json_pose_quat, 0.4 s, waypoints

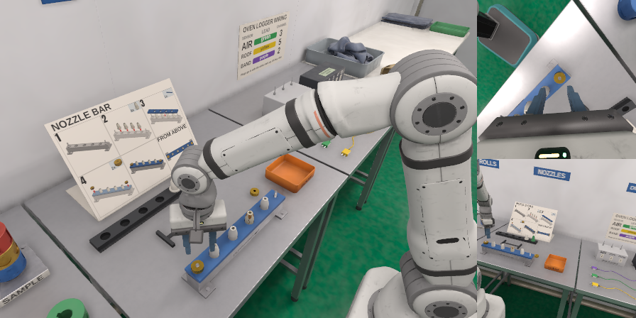R 501 182 130, 0 -1 -100, 71 70 -1, 42. Base. Camera 205 504 716, 43 -66 -61, -82 -57 4
{"arm": {"position": [0.501, 0.182, 0.130], "rotation": [0.000, 0.387, 0.922, -0.004], "gripper": 0.042}, "base": [0.000, 0.000, 0.000]}

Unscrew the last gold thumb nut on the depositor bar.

{"arm": {"position": [0.498, 0.197, 0.113], "rotation": [0.002, 0.446, 0.895, -0.002]}}
